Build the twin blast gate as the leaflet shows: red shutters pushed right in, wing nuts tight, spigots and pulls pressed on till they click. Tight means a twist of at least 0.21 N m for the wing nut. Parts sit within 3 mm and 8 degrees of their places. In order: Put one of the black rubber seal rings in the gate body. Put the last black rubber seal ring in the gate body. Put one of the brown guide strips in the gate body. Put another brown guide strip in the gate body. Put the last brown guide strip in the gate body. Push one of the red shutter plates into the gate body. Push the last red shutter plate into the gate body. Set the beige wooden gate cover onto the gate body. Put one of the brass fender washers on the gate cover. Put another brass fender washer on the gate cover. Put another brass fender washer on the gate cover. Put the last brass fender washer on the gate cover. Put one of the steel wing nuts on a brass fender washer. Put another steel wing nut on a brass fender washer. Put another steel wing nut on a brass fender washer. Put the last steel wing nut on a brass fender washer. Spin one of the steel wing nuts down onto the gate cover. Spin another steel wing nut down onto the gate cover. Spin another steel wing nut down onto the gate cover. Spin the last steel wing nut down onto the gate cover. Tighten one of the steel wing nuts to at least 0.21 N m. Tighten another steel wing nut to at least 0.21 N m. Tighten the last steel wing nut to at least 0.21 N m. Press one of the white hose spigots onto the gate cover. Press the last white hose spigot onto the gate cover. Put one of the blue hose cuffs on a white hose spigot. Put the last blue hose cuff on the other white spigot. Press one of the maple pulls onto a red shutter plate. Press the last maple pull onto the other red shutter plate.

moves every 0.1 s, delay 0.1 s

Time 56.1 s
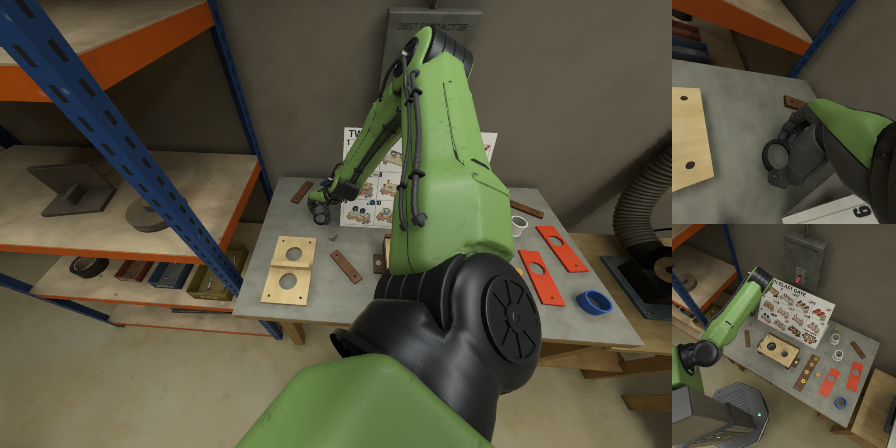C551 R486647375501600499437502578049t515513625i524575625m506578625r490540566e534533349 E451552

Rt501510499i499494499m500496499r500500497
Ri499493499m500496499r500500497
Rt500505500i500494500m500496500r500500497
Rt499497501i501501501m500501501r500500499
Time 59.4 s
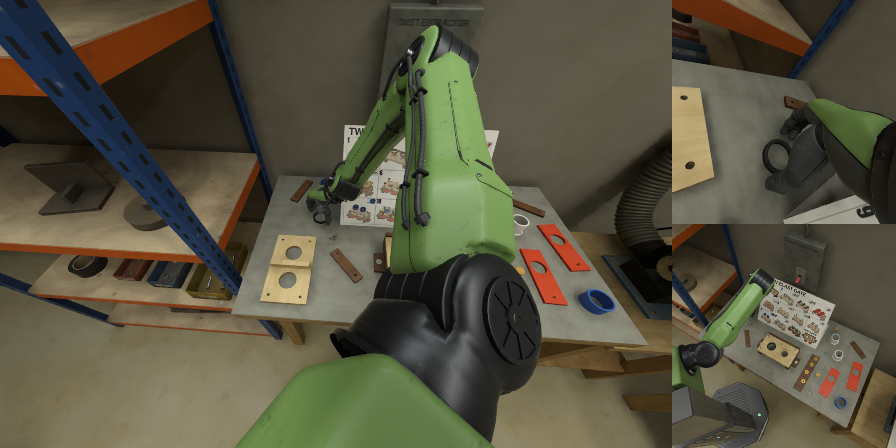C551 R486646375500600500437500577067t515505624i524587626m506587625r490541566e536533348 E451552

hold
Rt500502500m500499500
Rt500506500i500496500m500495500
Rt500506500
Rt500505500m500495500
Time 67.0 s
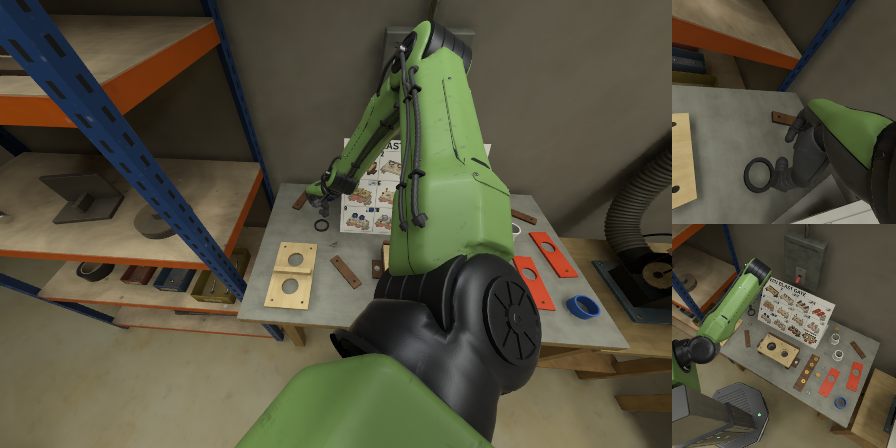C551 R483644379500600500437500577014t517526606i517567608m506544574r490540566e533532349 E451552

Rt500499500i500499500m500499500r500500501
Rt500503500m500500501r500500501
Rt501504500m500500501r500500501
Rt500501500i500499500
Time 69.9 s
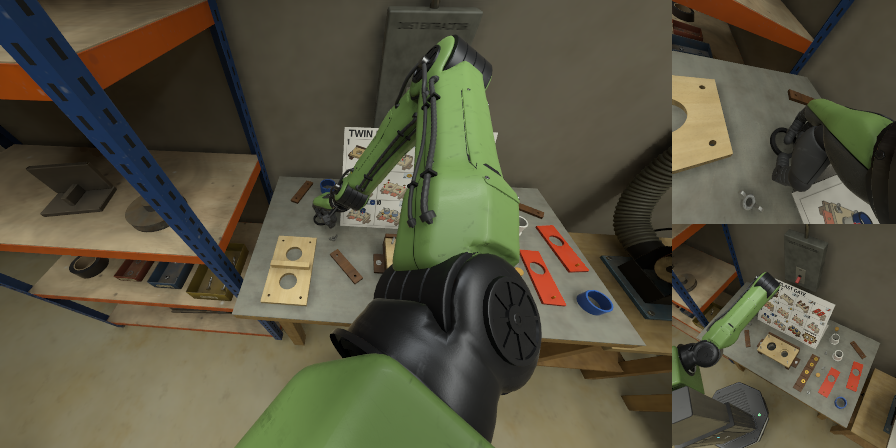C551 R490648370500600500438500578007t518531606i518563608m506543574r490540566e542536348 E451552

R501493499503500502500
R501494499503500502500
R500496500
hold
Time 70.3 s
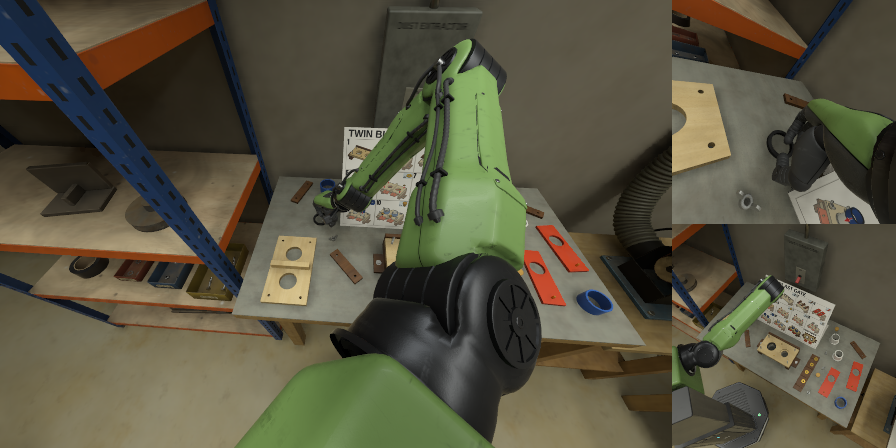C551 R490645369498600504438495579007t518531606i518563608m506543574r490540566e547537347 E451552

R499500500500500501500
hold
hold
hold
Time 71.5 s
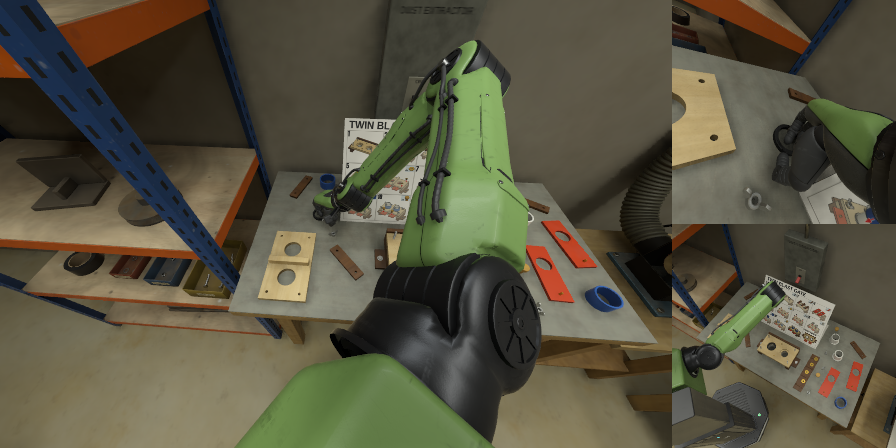C551 R490644370497600504438495579007t518531606i518563608m506543574r490540566e548537346 E451552

hold
hold
R500501500
R500502500e499502500
hold
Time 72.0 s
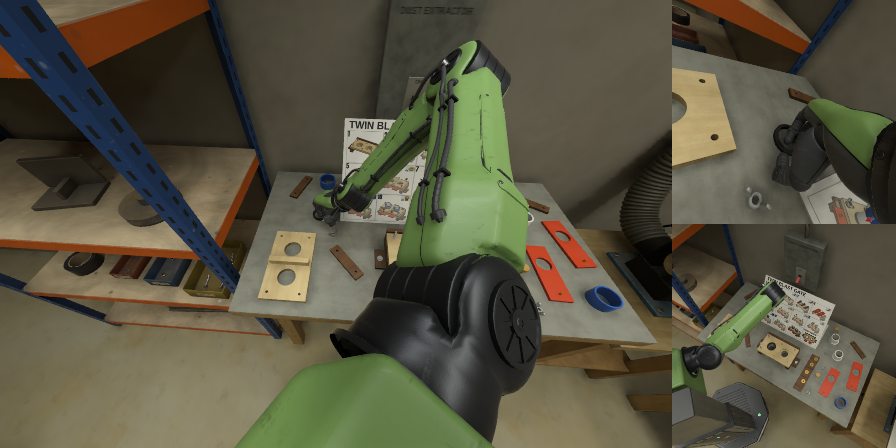C551 R490645369497600504438495579007t518531606i518563608m506543574r490540566e548537346 E451552

hold
hold
R500500499
hold
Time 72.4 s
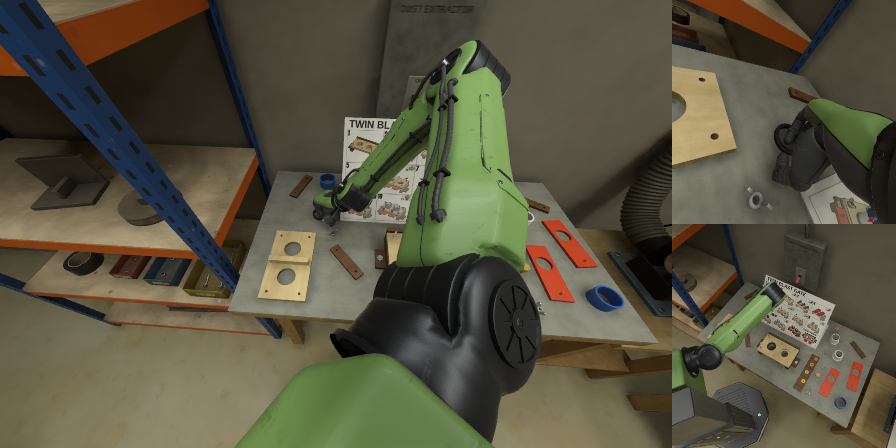C551 R490644370497600504438495579007t518531606i518563608m506543574r490540566e548537346 E451552

R500501500
hold
R499501500
hold
hold
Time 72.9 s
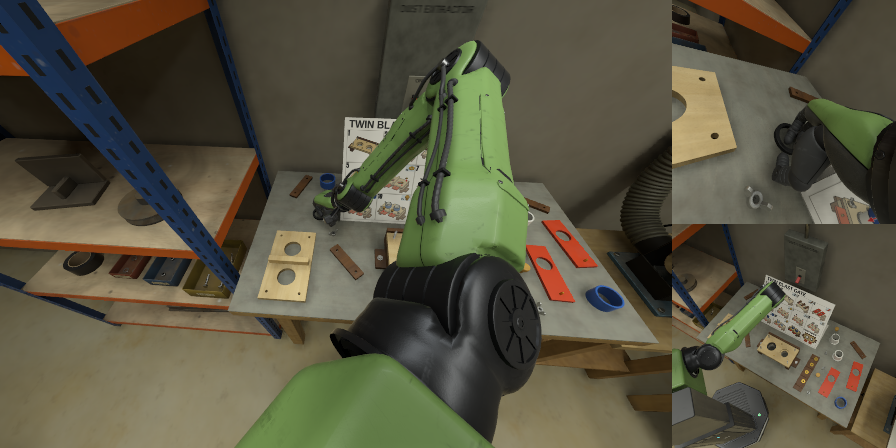C551 R490644370497600504438495579007t517531606i518563608m506543574r490540566e548537346 E451552

hold
Rt500505500i500495500
hold
Ri500495500
Ri500495500
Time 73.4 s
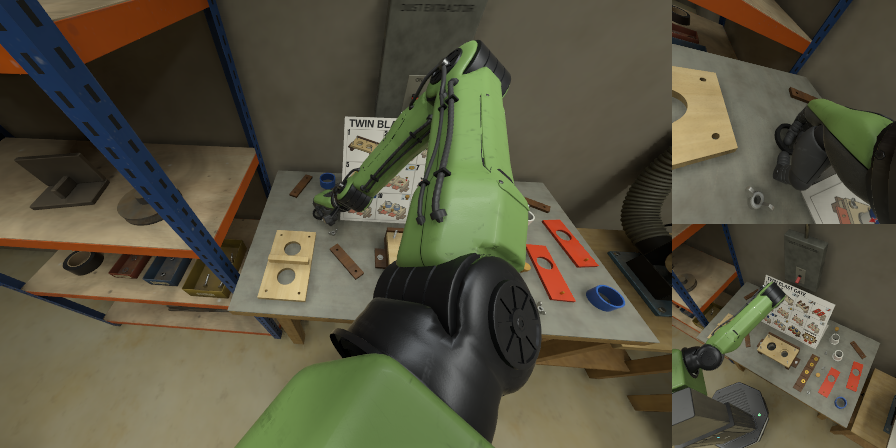C551 R489644370497600504438495578002t517534606i518560608m506543574r490540566e548537346 E451552

Ri500495500
Rt500501500i500495500
Rt500502501i500495500
Rt500500499i500499499
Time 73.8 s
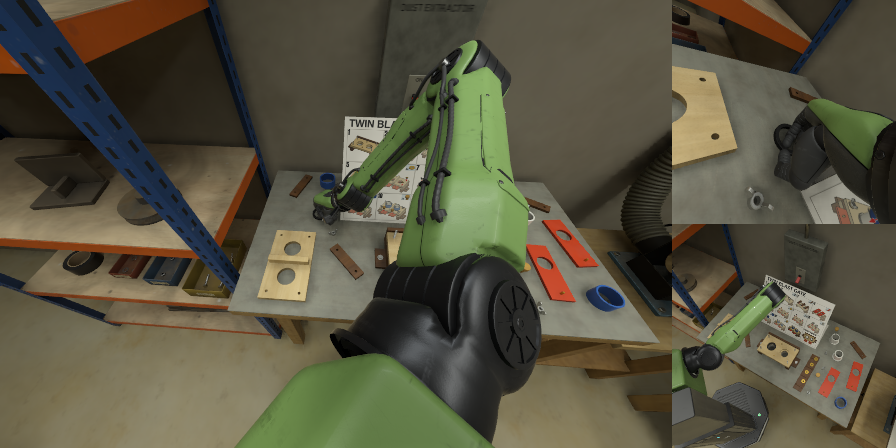C551 R489644370497600504438494579000t517536606i519555608m506543574r490540566e548537346 E451552

Rt501502498i501497498m500500497r500500497
hold
Rt501504498i501496498m500500497r500500497
Rm500500497r500500497
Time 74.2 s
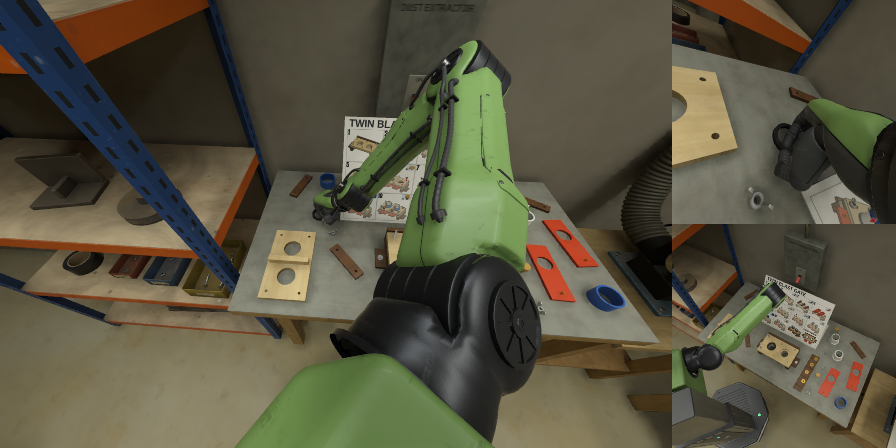C551 R490644369497600504438495579000t518536605i519554608m506543572r490540564e549537346 E451552

Rm500500497
R500500500m500500497r500500497
Rt500503499m500500497r500501497
R500499500
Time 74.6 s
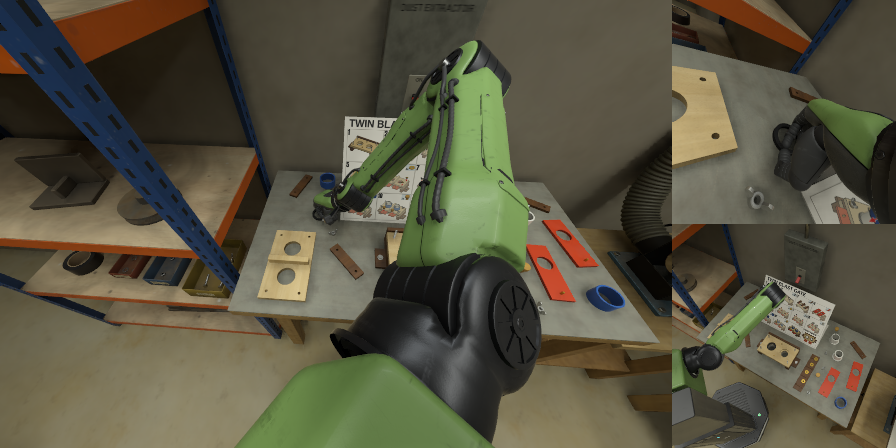C551 R490644369497600504438495578000t518536605i519553608m506543569r490540561e549537346 E451552

R500495500m500500497r500501498e499494500
R500490500e498489501
R500489500e499488500
R500493499e500493500
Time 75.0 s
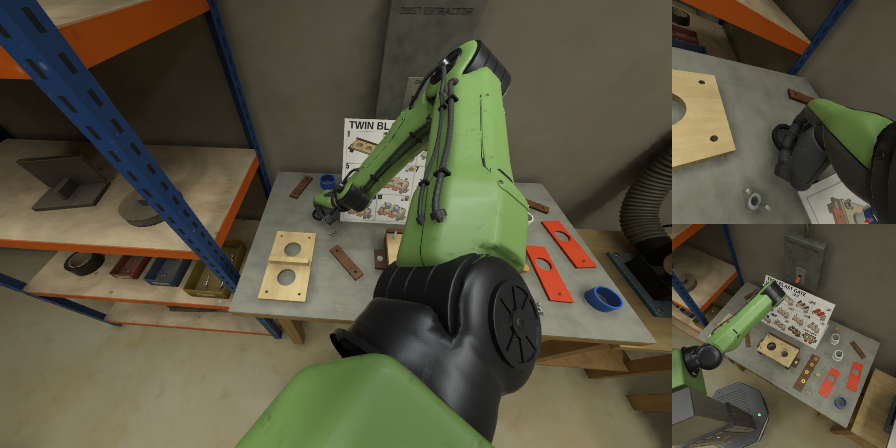C551 R489644370497600504438495579000t517537605i519553608m506543565r490541558e548537346 E451552

hold
hold
hold
R500500500
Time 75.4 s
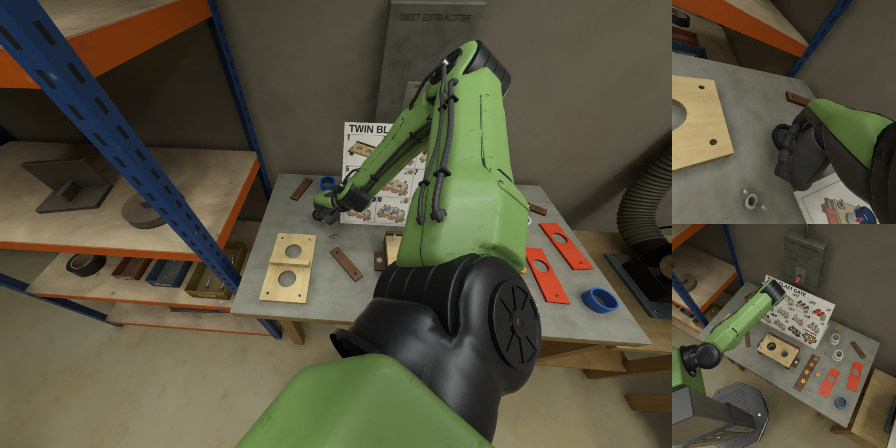C551 R490644369497600504438495579000t517537605i519553608m506543565r490542558e548537346 E451552

hold
R500496500e499495500
R500488500e498487500
R500480500e501481500
R500474499e505479499
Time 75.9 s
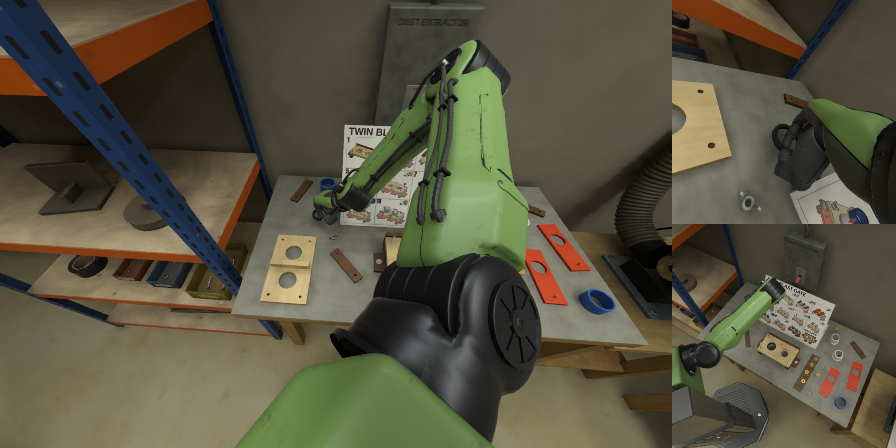C551 R490644369497600504438495579000t517537605i519553608m506543565r490542558e548538346 E451552

R500471499e508479498
R501473500e504479499
R501475500e501478500
R500479500e495477501
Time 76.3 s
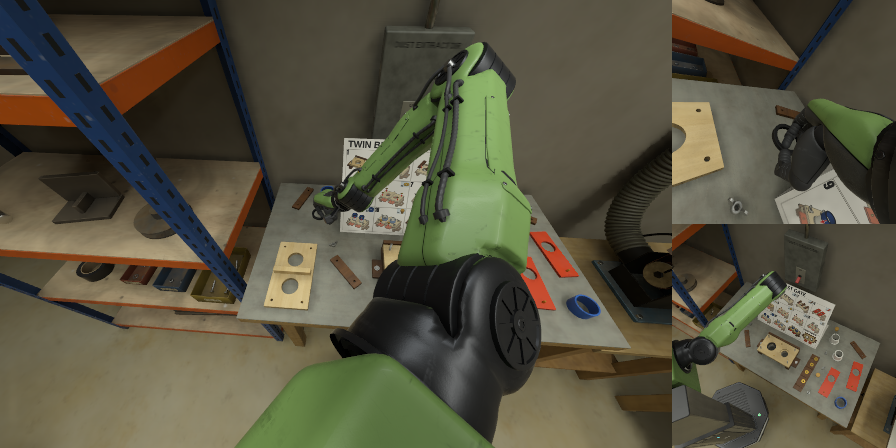C551 R489643370496600505438493578000t517537605i519553608m506543565r490542558e550539346 E451552

R500486500e492480502
hold
hold
hold
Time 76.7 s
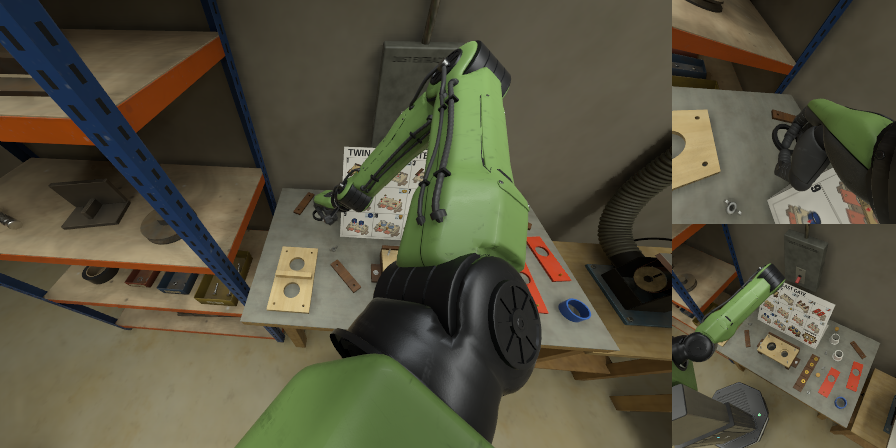C551 R490644370497600504438495579000t517537605i519553608m506543565r490542558e549537346 E451552

hold
hold
R499501498500497499500
R499502497499495498500
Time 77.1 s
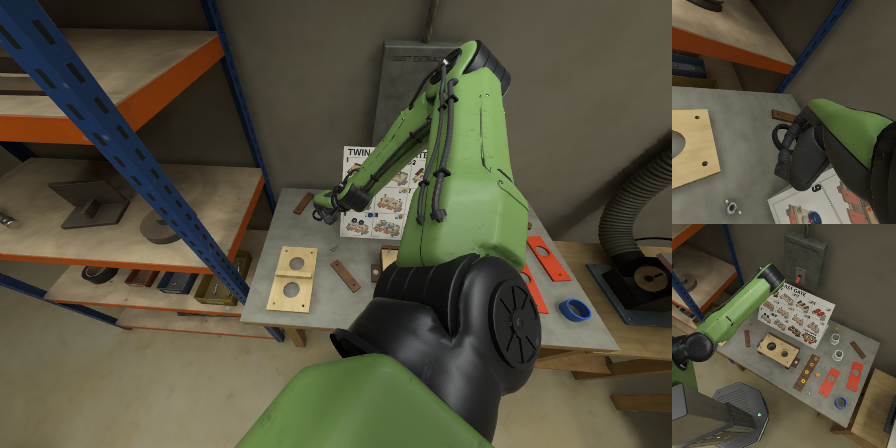C551 R490644369497600504438495578000t517537605i519553608m506543565r490542558e548537346 E451552

R498502495498492498500
R497502494498489497500
R497503493498486496500
R498503492498485496500
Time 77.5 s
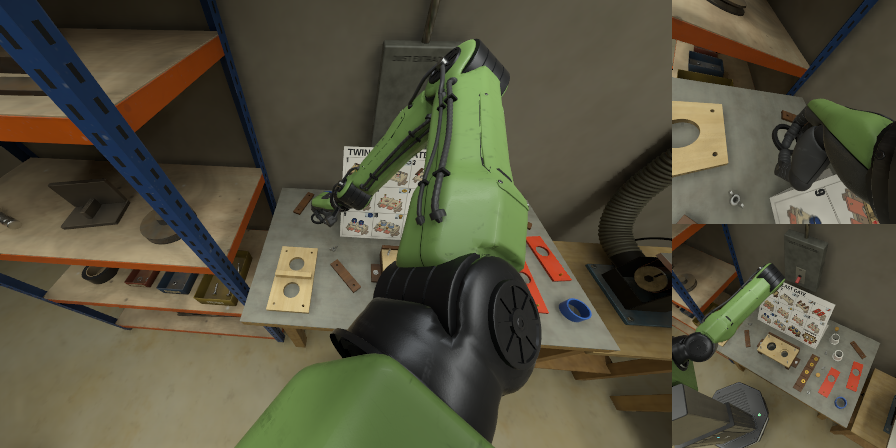C551 R489646367501600502428499569000t517537605i519553608m506543565r490542558e548537346 E451552

R498503491498485497500
R499502491498485497500
R499502492498484497500
R498501492498484498500
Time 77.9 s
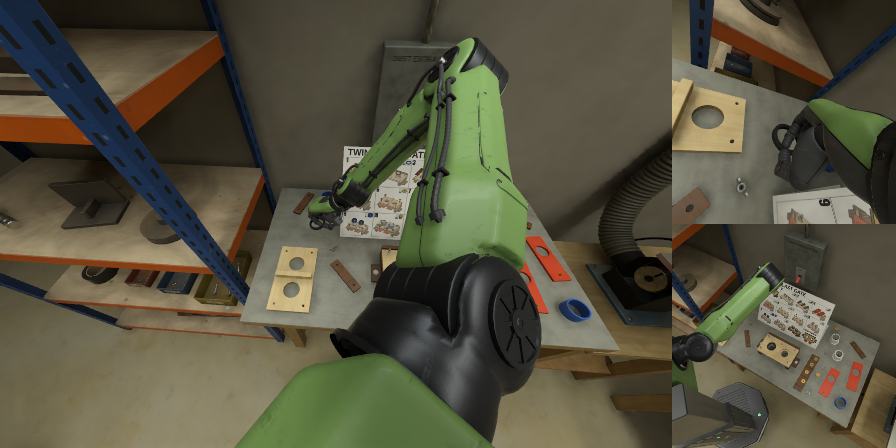C551 R488647363505600499414505551000t517537606i519553608m506543565r490542558e547537347 E451552

R498500492498485498500
R499500492499485499500
R500500492499484499500t501504499m500501500r500501499
R499499492499484499500
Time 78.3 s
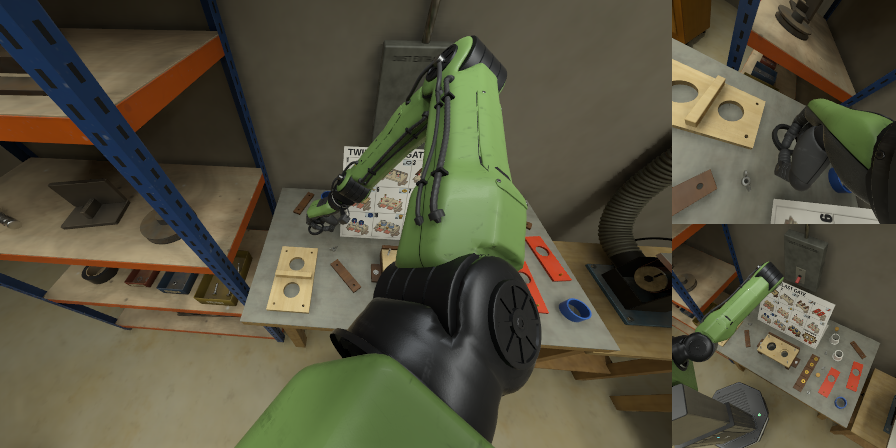C551 R488647360508600499405508529000t517537606i519553608m506543565r490542558e547536347 E451552

R499499492498484499500
R500499492498484500500
R501499491499484501500
R501498491499485501500
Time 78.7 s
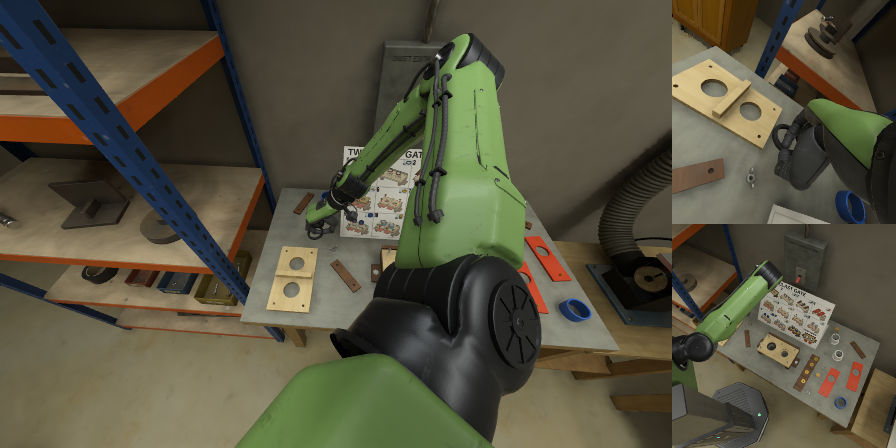C551 R488647356509600499401509505000t518537606i519554608m506544565r490542557e546535347 E451552

R501497492499485501500
R501497493499484502500
R501496493498484502500
R501495493498485502500
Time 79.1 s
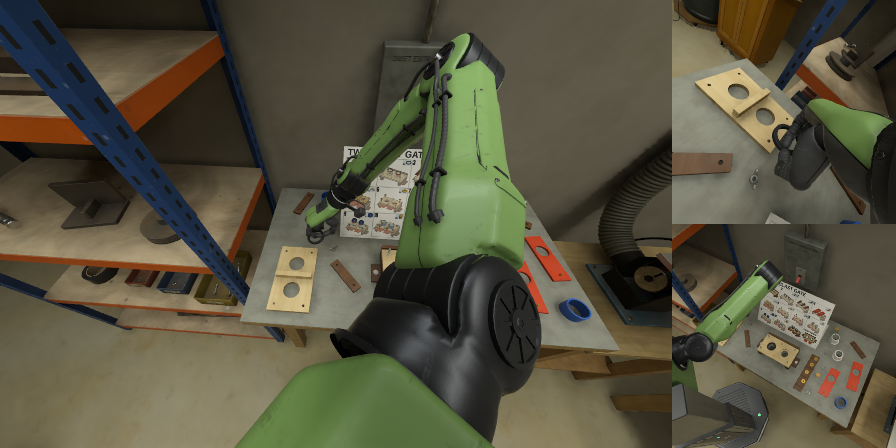C551 R488646353507600500402506482000t518537606i519554608m506544565r490542557e545535347 E451552

R501495493499485503500
R501495492499484503500
R501495493499485503500
R501495493499485504500
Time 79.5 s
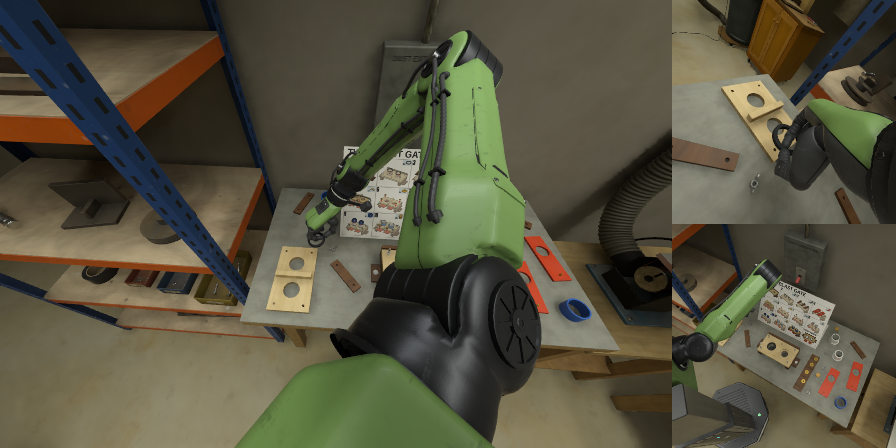C551 R488644350503600499408502460000t518537606i519554608m506544565r490542557e544535347 E451552

R502495493499486504500
R502495494499488504500
R501496496499491503500
R501496497499493502500
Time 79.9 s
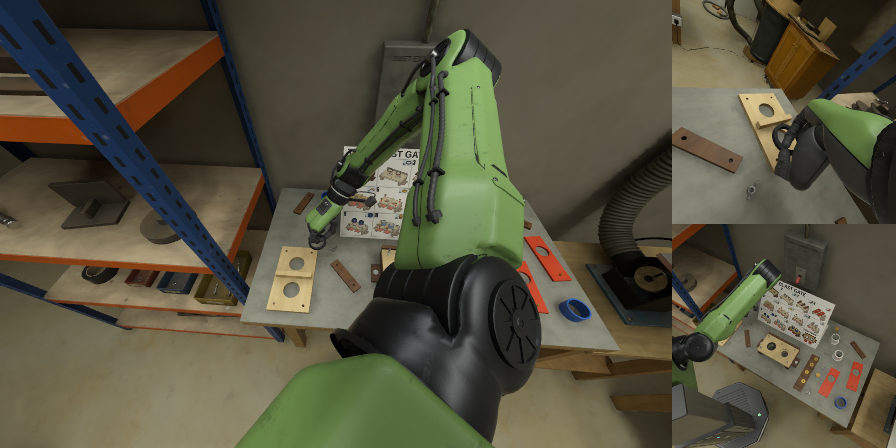C551 R489642347497600498418496443000t518537606i519554608m506544565r490542557e544534347 E451552

hold
hold
hold
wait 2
B500500494
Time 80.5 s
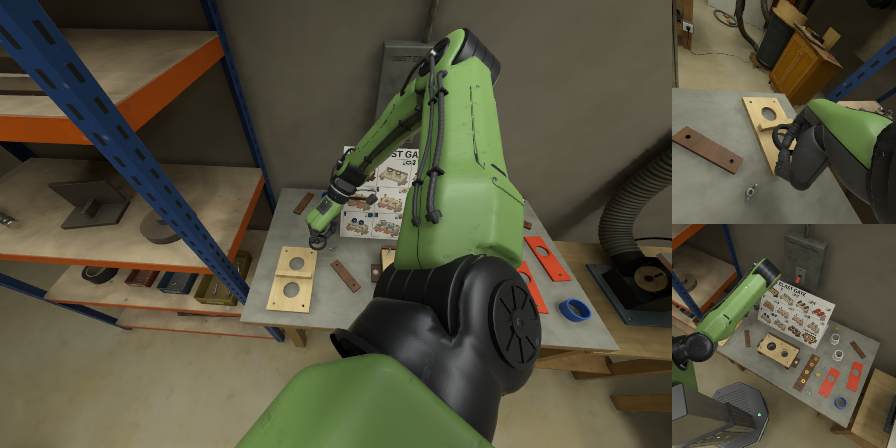C551 R489641347496600497421495439000t518537606i519554608m506544565r490542557e543534347 E451552

B500500483
B500500470
B500500459
R501500500 B500500448
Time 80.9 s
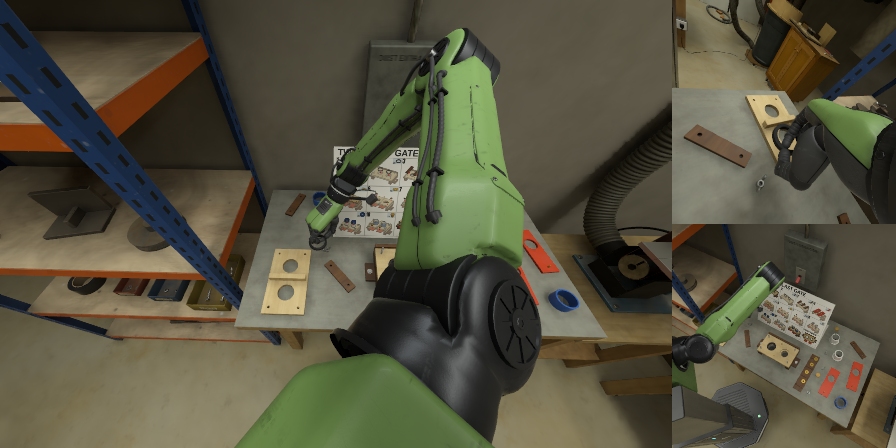C551 R489641347496600497421495439000t518537606i519554608m506544565r490542557e542534348 E451552

B500500439
B500500432
R501500500 B500500427
B500500424
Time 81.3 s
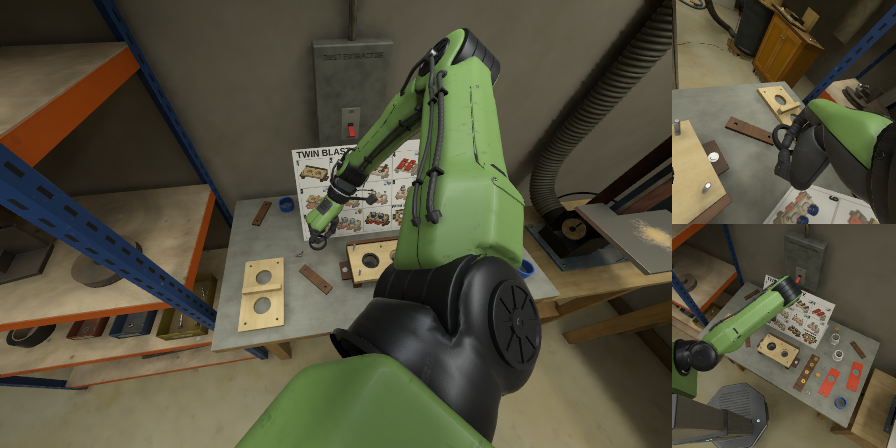C551 R489641347496600497421495439000t518537606i519554608m506544565r490542557e540534348 E451552

B500500422
B500500421
B500500424
B500500429
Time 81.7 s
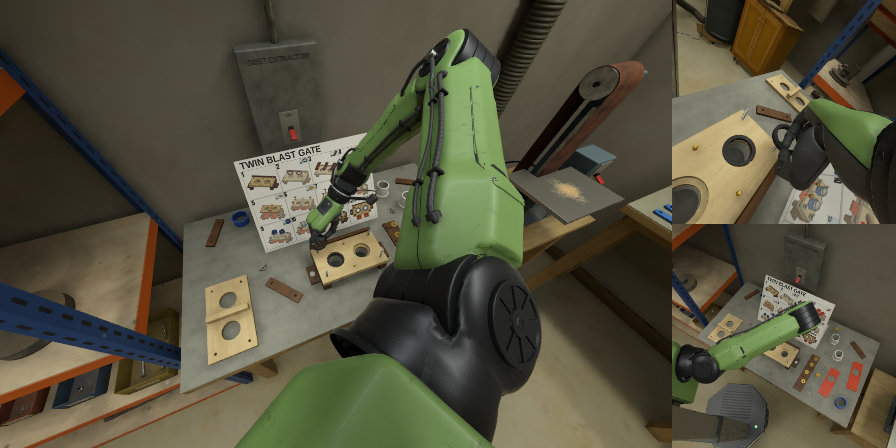C551 R489641347496600497421495439000t518537606i519554608m506544565r490542557e540534348 E451552

B500500434
B500500442
B500500452
R499500499 B500500462
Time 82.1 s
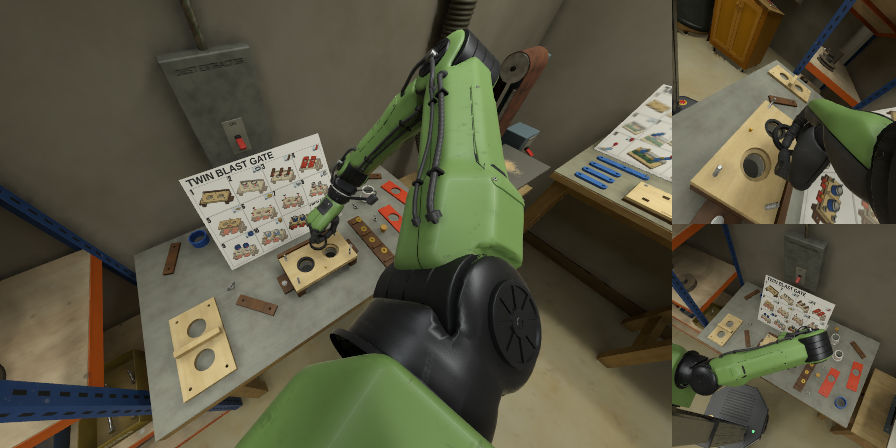C551 R489641347496600497421495439000t518537606i519554608m506544565r490542557e541534348 E451552

B500500474
B500500486
R498499500
hold
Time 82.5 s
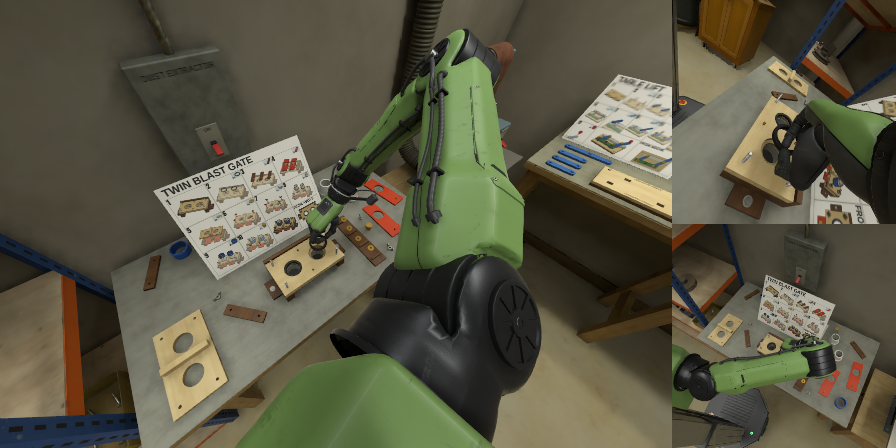C551 R489641347496600497421495439000t518537606i519554608m506544565r490542557e543534347 E451552

hold
hold
hold
R498497500
R496495500
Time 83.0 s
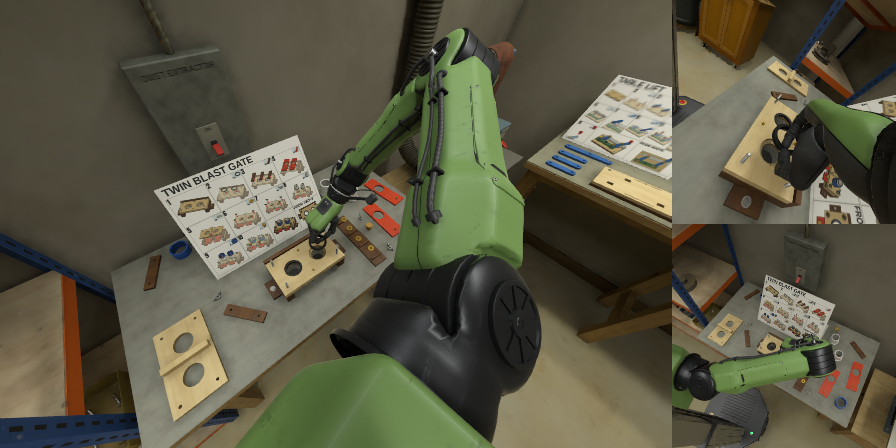C551 R489641347496600497421495439000t518537606i519554608m506544565r490542557e543534347 E451552

hold
hold
hold
hold
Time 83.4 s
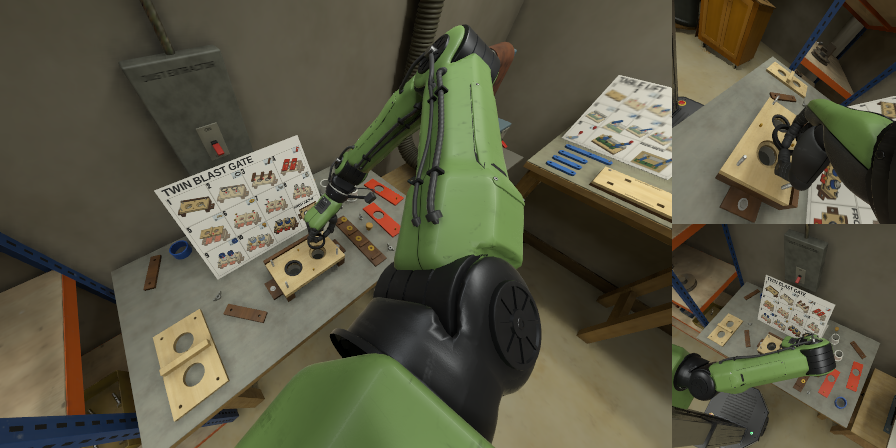C551 R488640347496600497421495439000t518537606i519554608m506544565r490542557e543533347 E451552

hold
R499502499
R499508499e500509500
R499517500e500516500
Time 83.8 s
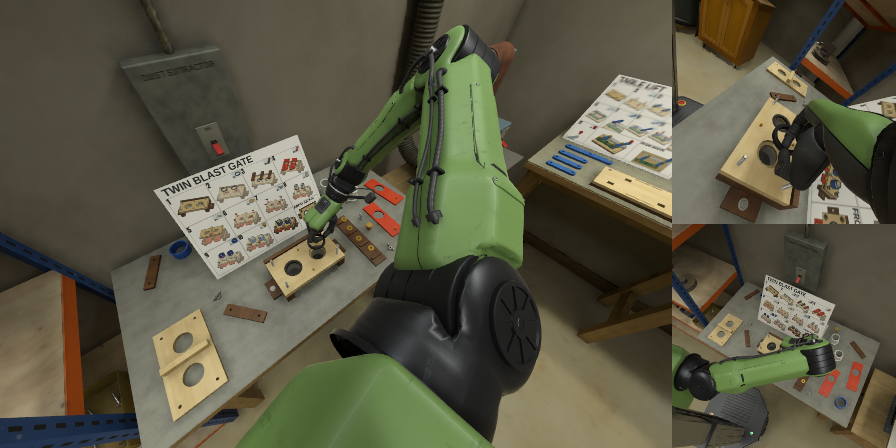C551 R488640346496600497421495439000t518537606i519554608m506544565r490542557e543533347 E451552

R500524501e500522500
R500525501e500524500
R499522500e500522500
R499516500e500517500
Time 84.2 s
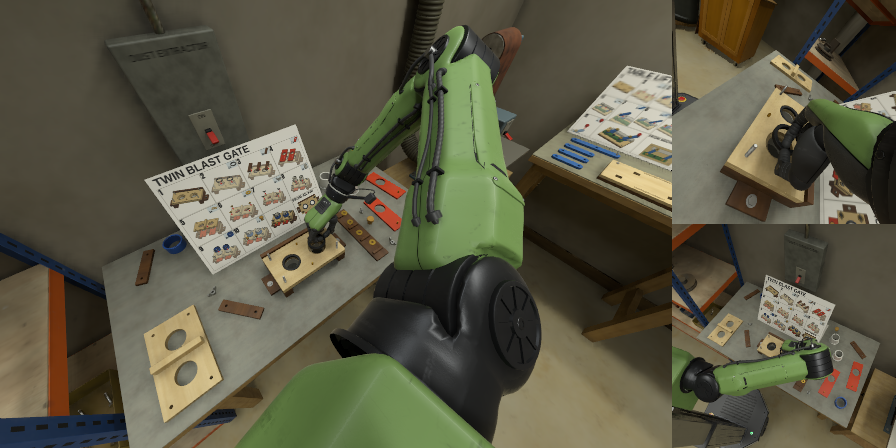C551 R488640347496600497421495439000t518537606i519554608m506544565r490542557e543532347 E451552

R499507500e500508500
hold
hold
hold
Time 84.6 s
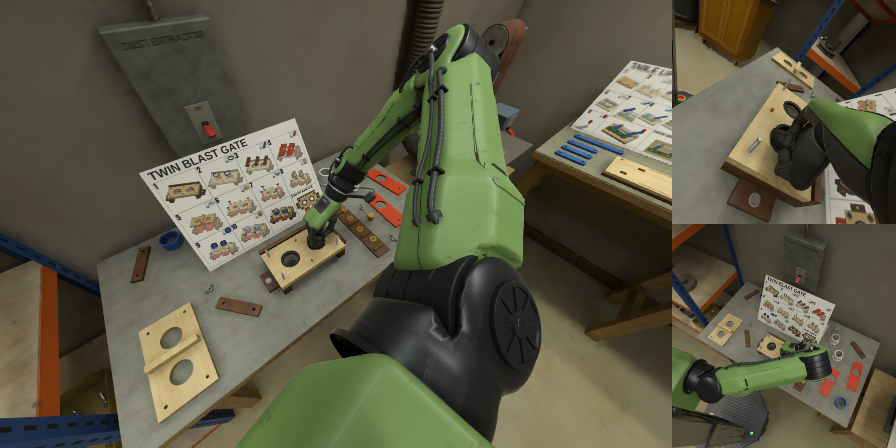C551 R487639347496600497421495439000t518537606i519554608m506544565r490542557e543533347 E451552

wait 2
R500503499
R500505499
R500505500
hold
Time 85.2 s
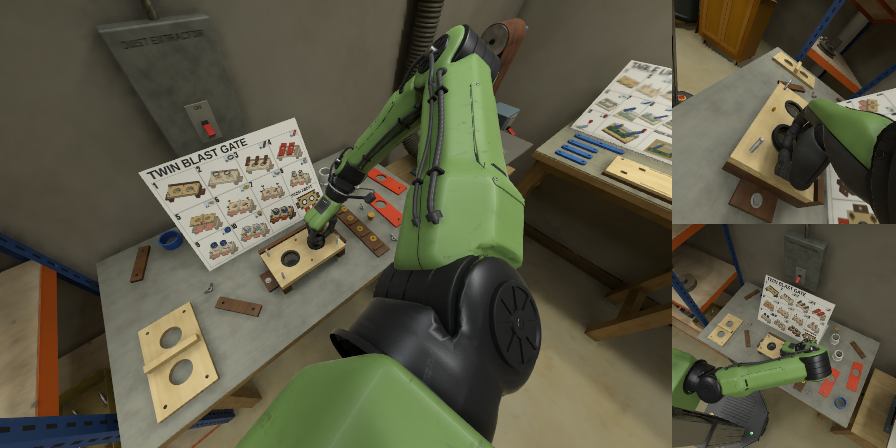C551 R488640346496600497421495439000t518537606i519554608m506544565r490542557e543533347 E451552

hold
hold
Rt501503499i500497499
Rt500501500i500499500
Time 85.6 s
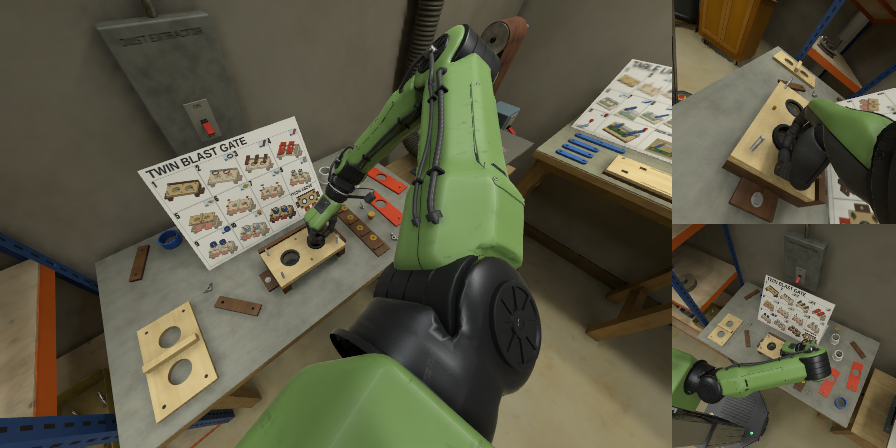C551 R487639347496600497421495439000t518537606i519554608m506544565r490542557e543533347 E451552

Rt500499500i500501500
Rt500498500i500502500
Rt500496500i500503499
Rt500495500i500504499
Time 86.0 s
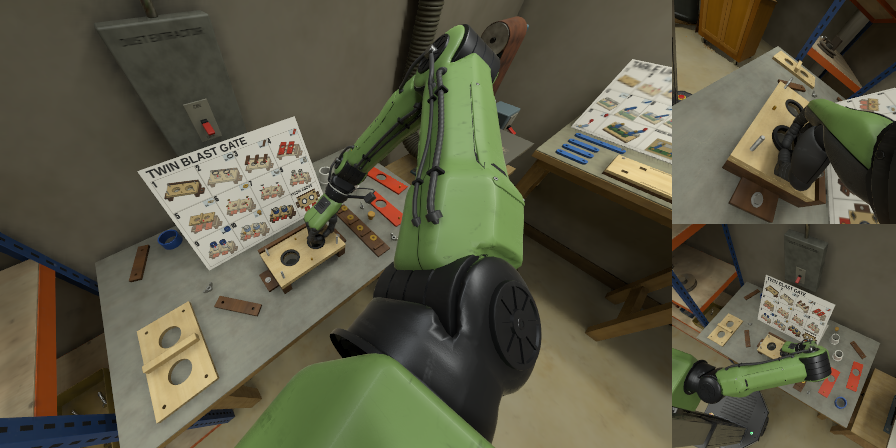C551 R487639347496600497421495439000t518536606i519555608m506544565r490542557e543533347 E451552

Rt500493502i499507500m500499504r500499504
Rt500493502m500500506r500498506
Rt500494501m500499507r500498506
Rt500495501m500500505r500499505
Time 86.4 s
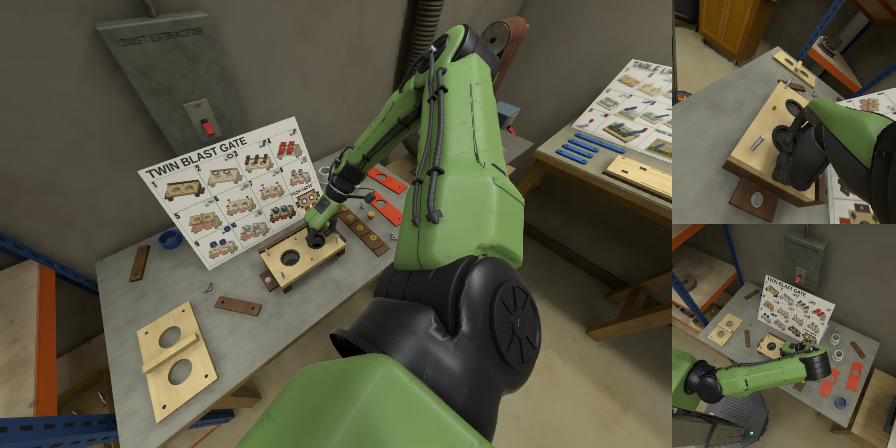C551 R487639347496600497421495439007t518531606i518562608m506544568r490541560e543533347 E451552

Rt500496501m500500503
Rm500500502r500500502
Rt500498501
Rr500500501
hold
Rt500499501
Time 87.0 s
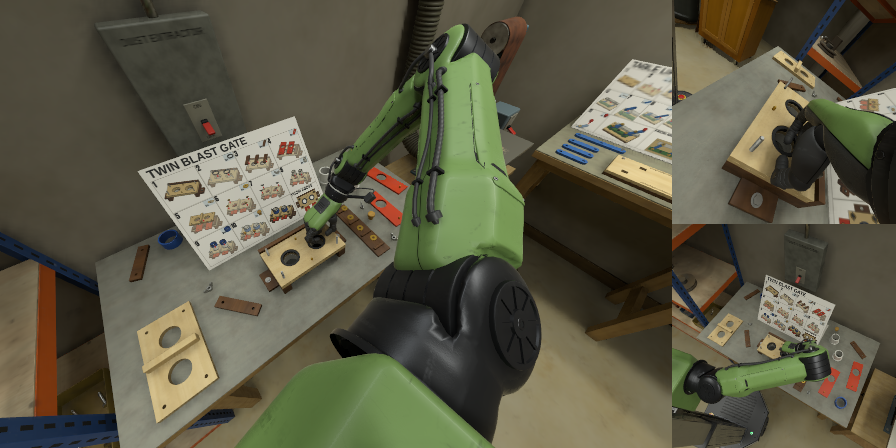C551 R487639347496600497421495439010t518528606i518563608m506543574r490540566e543533347 E451552

R500496500e501496500
R500488500t500500501e501488500
R501479500t500502501e501481500
R501475499t500504500e501477500
R501474499e501477500
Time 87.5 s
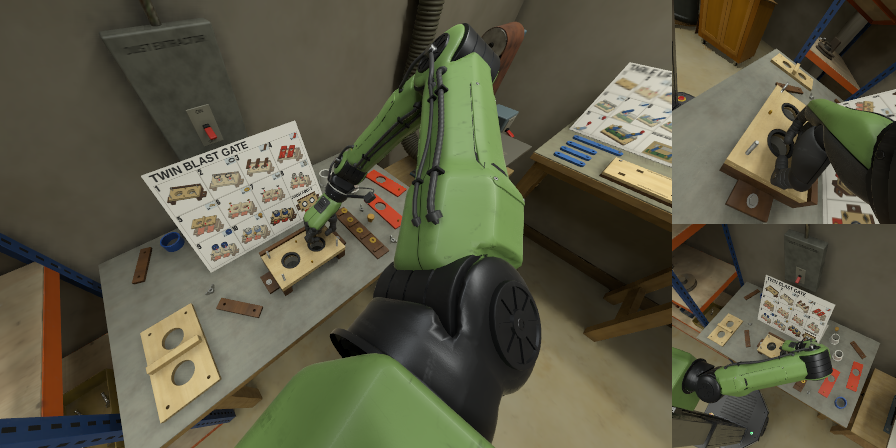C551 R487639347496600496421495439010t518528607i518563608m506543574r490540566e543533347 E451552

R501477499e500478500
R501484500e500482500
hold
hold
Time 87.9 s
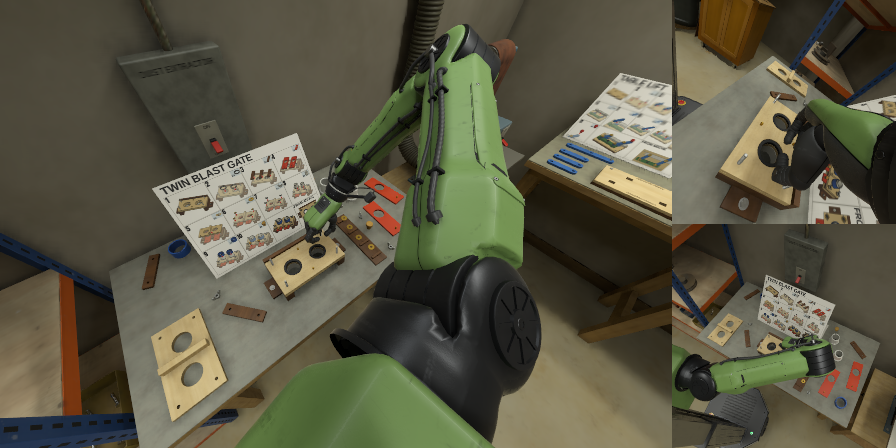C551 R488639347496600497421495439007t518531607i518563608m506543574r490540566e543533347 E451552

R499500500
hold
hold
B500500501
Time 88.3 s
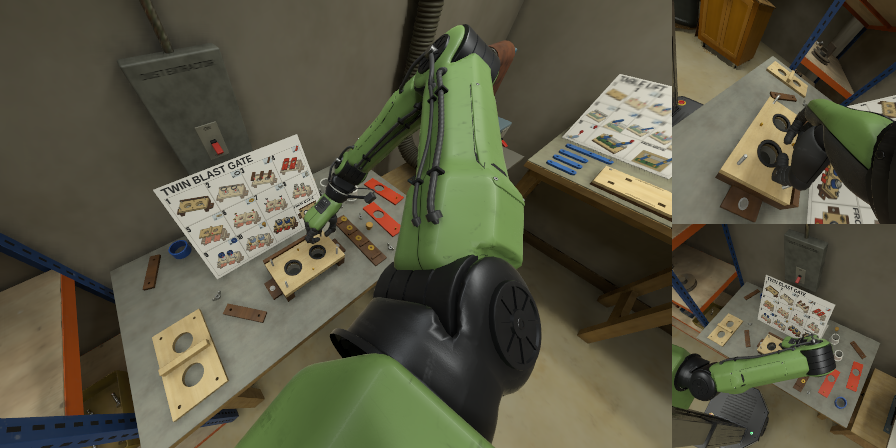C551 R487640347496600497421495439007t518531607i518563608m506543574r490540566e543533347 E451552

B500500508
B500500521
B500500536
B500500550
